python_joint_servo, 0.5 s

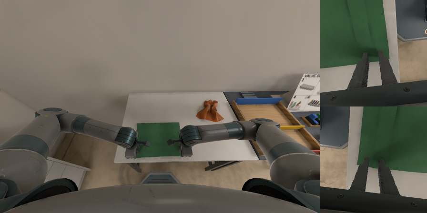R joints 47 36 -92 137 -138 97 7, 331 -129 24, 7 1 -100, 100 2 7, 22. L joints 57 37 -104 139 43 -90 16, 322 143 23, 7 0 -100, -100 -1 -7, 22. Torso joints 827. Base. Head 0 52. Camera 130 0 717, 61 0 -79, 0 -100 0
right.servo_j([0.829, 0.634, -1.602, 2.394, -2.400, 1.688, 0.126])
right.gripper.move(0.022)
left.servo_j([0.990, 0.648, -1.815, 2.419, 0.752, -1.576, 0.283])
left.gripper.move(0.022)
torso.move(0.827)
base.move(0.000, 0.000, 0.000)
head.move(-0.001, 0.907)

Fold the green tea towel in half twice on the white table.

right.servo_j([0.886, 0.630, -1.521, 2.419, -2.161, 1.726, 0.138])
left.servo_j([1.048, 0.657, -1.749, 2.462, 0.968, -1.578, 0.282])
head.move(0.000, 0.907)
